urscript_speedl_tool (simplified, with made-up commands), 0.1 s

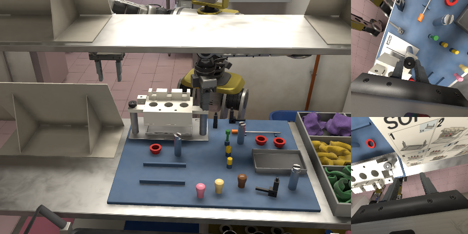R -234 525 1076, 0 100 -1, -100 0 7, 54. L 90 609 1028, 0 100 0, 20 0 -98, 27. Base. Camera 1637, -1 54 84, 100 2 0

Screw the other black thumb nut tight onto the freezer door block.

right: speedl(in_tool([0.000, 0.000, 0.000, 0.00, 0.00, 0.00]), a=5)
right: rq_move(130)
left: speedl(in_tool([0.000, 0.000, 0.000, 0.00, 0.00, -0.02]), a=5)
left: rq_move(157)
set_base([0.000, 0.000, 0.00])
